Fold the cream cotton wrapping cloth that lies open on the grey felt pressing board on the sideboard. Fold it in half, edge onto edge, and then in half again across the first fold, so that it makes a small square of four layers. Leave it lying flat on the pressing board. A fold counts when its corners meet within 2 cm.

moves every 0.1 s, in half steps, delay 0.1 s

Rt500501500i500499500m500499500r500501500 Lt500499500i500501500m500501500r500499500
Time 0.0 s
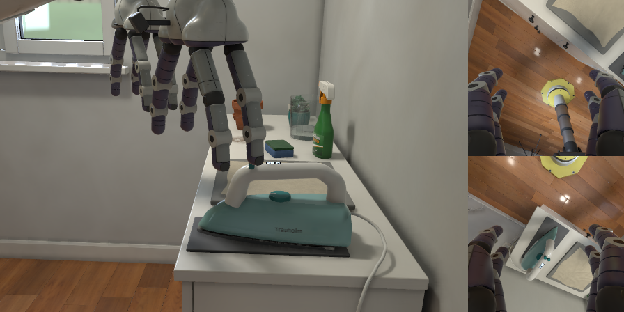C517 R485545436500600500448500585202t529383735i529616735m471616735r471384735e488478319 L441545535500600500552500415202t529617735i529383734m471383734r471617734e338488586

R502500506500498500500t500512500i500488500m500488500r500512500 L506502501500498500500t500488500i500512500m500512500r500488500
R505500514500492500500 L511504502500492500500i500512500m500512500r500488500
R511500526500486500500t500510500i500489500m500489500r500511500 L524508503500486500500t500489500i500511500m500511500r500489500
R515502538500480500500t500506499i500490499m500490499r500510499 L535512504500480500500t500494500i500511500m500511500r500489500
R519502550500476500500t500505500i500489500m500489500r500511500 L548516505500476500500t500495500i500511500m500511500r500489500
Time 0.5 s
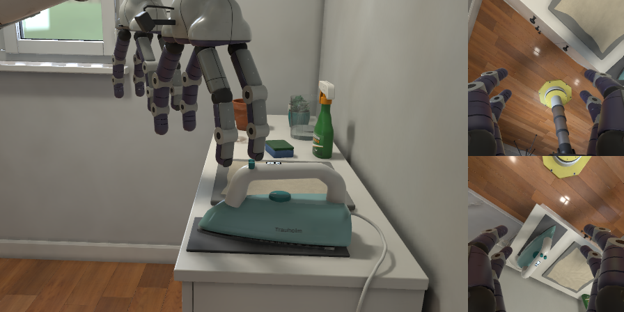C517 R487545440500600500442500581181t529396735i529603735m471603735r471397735e488478322 L444546535500600500558500419181t529604735i529397735m471397735r471603735e340488585

R524502564500474500500t500506500i500489500m500489500r500511500 L559520507500474500500t500495500i500511500m500511500r500489500
R530500572500474497500t500507500i500489500m500489500r500512500 L567522508502474499500t500493500i500511500m500511500r500489500
R530500577502474496500t500508500i500489500m500489500r500511500 L572522508502474496500t500492500i500511500m500511500r500489500
R528500581502474496500t500508500i500489500m500489500r500511500 L575522505502474496500t500492500i500511500m500511500r500489500
R530502579502476496500t500509500i500489500m500489500r500511500 L575524508502474496500t500492500i500511500m500511500r500489500
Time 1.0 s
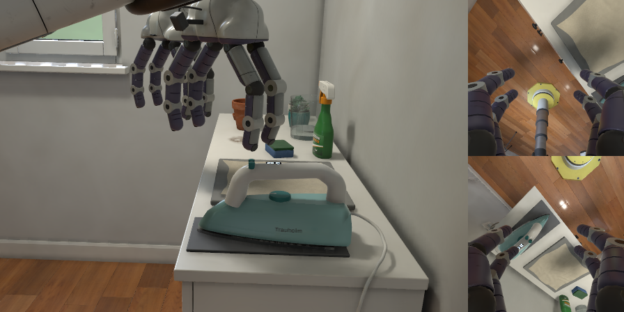C517 R493545457498600499423499564152t529407735i529585735m471585735r471415735e488481340 L461551537498600499576501435153t529593735i529414735m471414735r471586735e352490578

R531504581502476496500t500509500i500489500m500489500r500512500 L576524510502474496500t500492500i500512500m500512500r500489500
R531506581504474495500t500509500i500489500m500489500r500512500 L575522508504474495500t500491500i500512500m500512500r500488500e545502463
R531508581504474495500t500509500i500488500m500488500r500512500 L573522506504474495500t500491500i500512500m500512500r500488500e542498460
R531512581504474495500t500510500i500488500m500488500r500512500 L575522508504474495500t500490500i500512500m500512500r500488500e546506457
R530526577504476495500t500510500i500488500m500488500r500512500 L576524510504474495500t500490500i500512500m500512500r500488500e546512455
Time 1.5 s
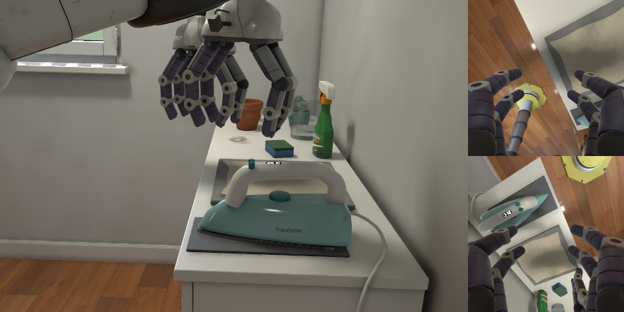C517 R501546479497600499410498544121t529421735i529568735m471568735r471432735e483484364 L480557539498600499590502456122t529579735i529432735m471432735r471569735e367492567

R528536573504476492500t500510500i500488500m500488500r500512500 L576526510504476495500t500490500i500512500m500512500r500488500
R525542566504476492500t500510500i500488500m500488500r500512500 L573522506504476495500t500491500i500512500m500512500r500488500
R524550561503476493500t500511500i500488500m500488500r500512500 L572520508504474495500t500489500i500512500m500512500r500488500
R521554554504476495500t500512500i500488500m500488500r500512500 L569520507505474494500t500488500i500512500m500512500r500488500
R520552545505476494500t500512500i500489500m500489500r500505500 L562520507505474494500t500488500i500510500m500510500r500489500
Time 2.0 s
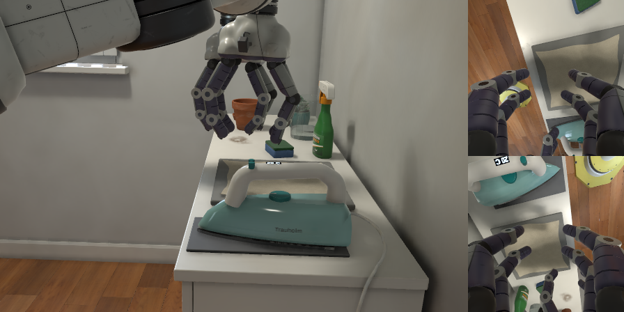C517 R508557496497600498402497521087t529438735i529551735m471551735r471450735e475491385 L499563542497600498598502479088t529563735i529449735m471449735r471551735e383496550

R514542537504476492500t500512500i500494500m500494500r500506500 L551512505505476494500t500488500i500506500m500505500r500494500
R511532529503480493500t500512500i500496500m500496500 L541510505507480495500t500487500i500504500m500504500r500496500
R506526523502484496500t500501499i500497499m500497499r500503499 L532510504505484497500t500498500m500502500
R509516513502490496500t500505499i500489498m500489498r500512498 L521506502505490497500t500495499i500510498m500511498r500490498
R505508507t500505500i500500499m500500499r500501500 L513502501505494497500t500495500i500501500m500501500r500499500
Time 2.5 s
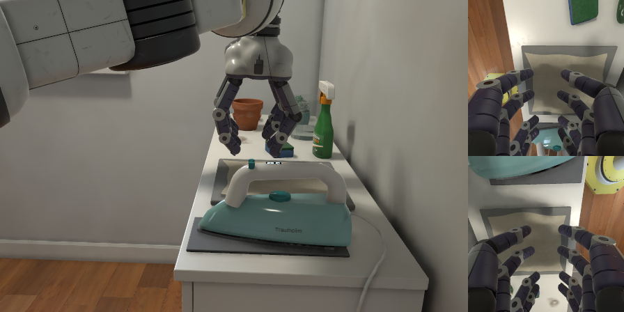C517 R511566504498600499400498503064t529452734i529541734m471541734r471458734e470498396 L510567543499600498600501497064t529548735i529458735m471458735r471542735e395500532

R501502504502498496500t500509499i500492498m500492498r500508498 Lt500491498i500508498m500508498r500492498
Rt500503501i500506501m500506501r500495501 Lt500496500i500495501m500495501r500505501
Ri500504501m500504501
Rt500499501
R503516500 L506514501
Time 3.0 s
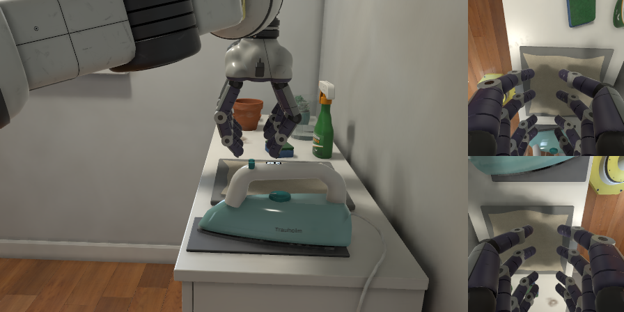C517 R511567505500600500400500501057t529458735i529540734m471540734r471460734e471498395 L511567543500600500600500499056t529542734i529460735m471460735r471541735e395500531

R511542502 L512540499
R517568503 L516570498
R518582504 L516582498
R510570503 L512572499
R503554500 L506552501
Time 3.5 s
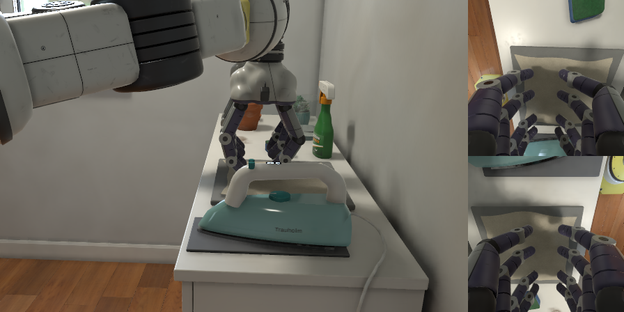C517 R515581505499600499400499501058t529458735i529541734m471541734r471459735e472505396 L514581543499600499600501499058t529542734i529458735m471459735r471542735e398507529

R500534500 L503534500
R500524500 L501522502
R501516502 L500516500
R500510500 L500512503
R500508500 L500508500
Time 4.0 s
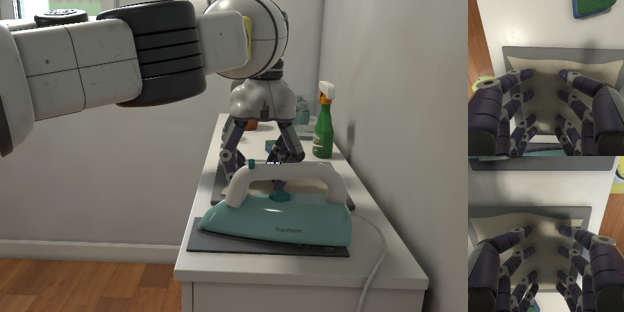C517 R515589505500600500400500501058t529458735i529541734m471542734r471459734e473510396 L515589543500600500600500499058t529542734i529458735m471459735r471542735e398512530

hold
R500508500
Rr500499501
Ri500501501
R498508501m500501501r500498501 L498506501m500499500
R496506501 L496504501
R490504500 L491504501r500499500
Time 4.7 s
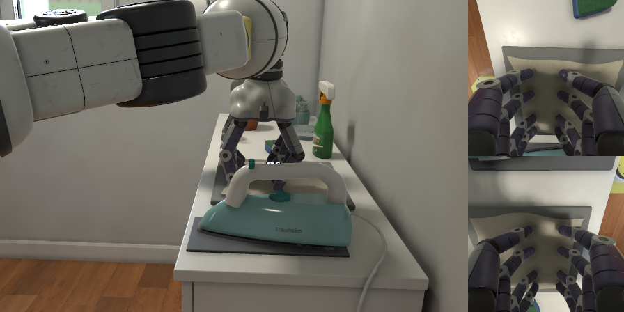C517 R515588505500600500400500501057t529458735i529541734m471542734r471459735e473510395 L514589543500600500600500499057t529542734i529459734m471459735r471542735e397512531

R483504500 L486504500
R476506500i500502501 L478504501m500498500
R471506501i500503501 L472504503i500499500
R468506501r500501500 L468504503r500498500
R468506501i500504501m500503501 L467504502i500498500
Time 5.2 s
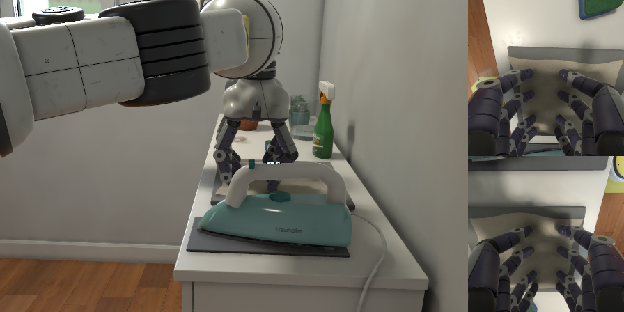C517 R511588505501600500400501501056t529458735i529540734m471540734r471457735e475509393 L511589543501600501600499499057t529542734i529459735m471459734r471543735e392510541

R471506501i500505501r500501499 L471504501m500497501
R477506502r500501499 L476504500
R481506501i500505501m500504501 L481504501
R486506500i500505501 L487504502
R491500501i500505501 L494500502
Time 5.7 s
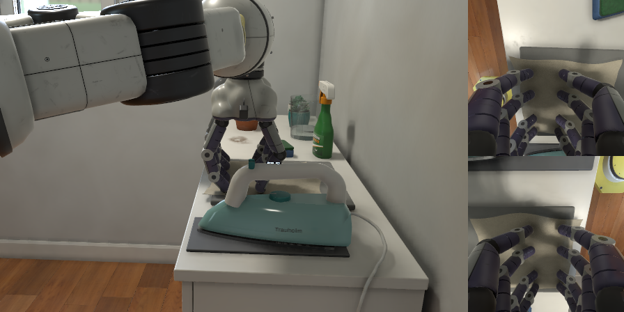C517 R504588506501600500400501501057t529458735i529541734m471540735r471458734e476508391 L504589543501600501600499499058t529542734i529458734m471459734r471542735e386509551

R496494501m500505501 L496492501
R503484500 L503482500m500497501
R513474498i500498500m500499500 L512472499i500501500m500500501r500501500
R526470499i500497499m500497499 L526470499m500501500
R536474499 L538476498m500502499
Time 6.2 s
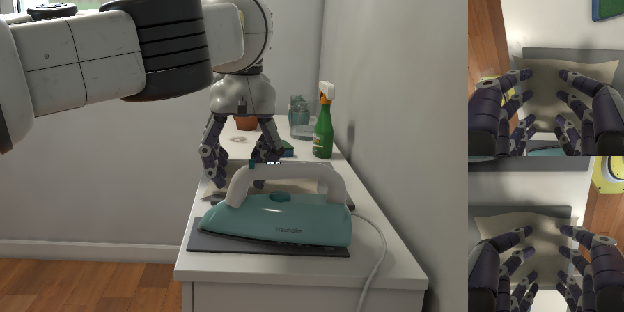C517 R504585506500600500400500501061t529458735i529545735m471545735r471458734e475507392 L504585544500600500600500499059t529542734i529457734m471456735r471541735e386508550

R542482500 L545484497
R542490500i500499500 L544490496
R532496499 L532496497
R514498500 L516500498
hold
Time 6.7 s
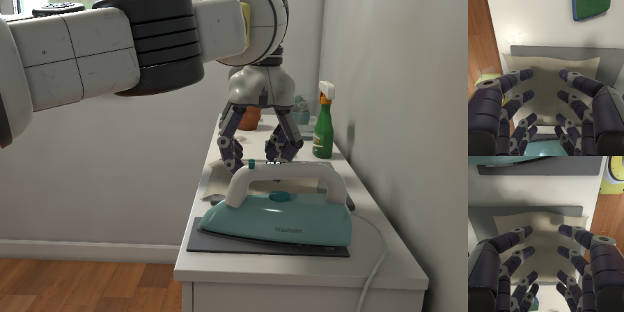C517 R514581505498600500400498501058t529458735i529542735m471542735r471458734e472506396 L513581543499600498600501499058t529542734i529458734m471458734r471542735e397508530

hold
hold
hold
hold
R500500500 L502500499
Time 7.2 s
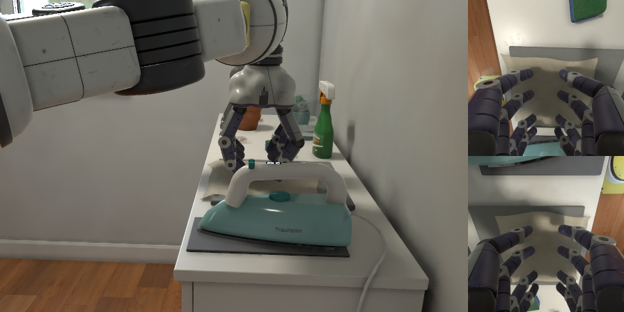C517 R514581505500600500400500501058t529458735i529542735m471542735r471458734e472506396 L514581543500600500600500499058t529542734i529458734m471458734r471542735e397508531

hold
hold
hold
R502502499 L501502502
R503510498500502500500 L504510499
R503520498 L506520498500502500500
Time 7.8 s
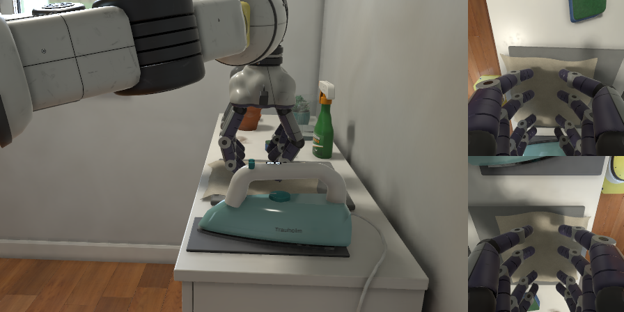C517 R514581505500600500400500501058t529458735i529542735m471542735r471458734e472506395 L514581543500600500600500499058t529542734i529458734m471458734r471542735e397508530

R503528498 L505528497
R502530499 L502528499
R500524500 L502524499
R500516500 L500516500
R501510502 L500512500
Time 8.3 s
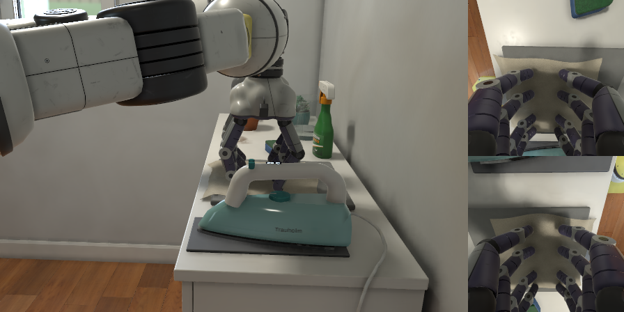C517 R515588505500600500400500502058t529458735i529542735m471542735r471458734e473509395 L515588543500600500600500498058t529542734i529458734m471458734r471542735e398511529

R500508500 L500508500
hold
Rt500506500i500494500m500495500r500505500 Lt500494500i500506500m500505500r500494500
Rt500512500i500488500m500489500r500511500 Lt500488500i500512500m500511500r500488500
Rt500513500m500489500r500511500 Lt500488500m500511500
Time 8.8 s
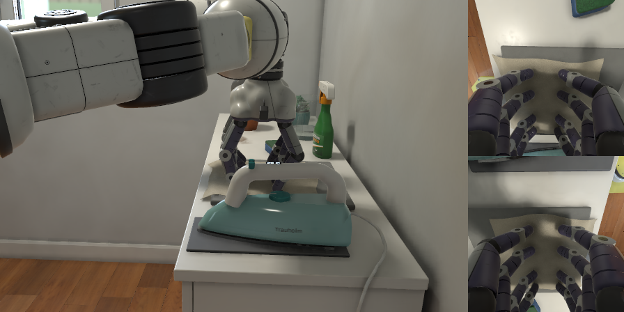C517 R515588505500600500400500502053t529461735i529540735m471540734r471460734e474510395 L515589543500600500600500498053t529538734i529460734m471460734r471540735e398512530

Rt500512500i500488500m500488500r500511500 Lt500489500i500512500m500511500r500488500
Rt500506500i500495500m500495500r500504500 Lt500495500i500505500m500505500r500495500
Rt500504500i500495500m500495500r500504500 Lt500496500i500505500m500504500r500495500
Ri500499500m500499500r500499500 Lt500499500i500501500m500501500r500499500
Rt500508497i500489497m500490497r500510497 Lt500492497i500511496m500511496r500488496
Rt500515494i500480492m500480493r500520493 Lt500486494i500521492m500521492r500478492
